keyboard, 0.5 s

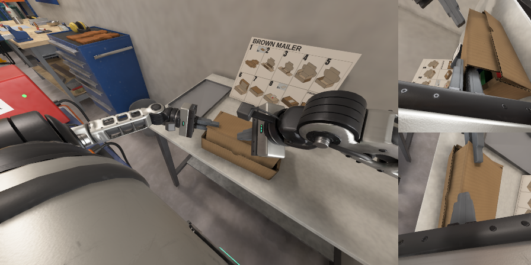R 124 292 248, -27 80 53, 11 -53 84, 0. L 55 326 322, 98 10 -20, -13 97 -19, 7. Base. Head 36 48. Camera 1285, 0 74 67, 100 0 0

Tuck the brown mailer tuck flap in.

R> d7 f17 w13 L> x7
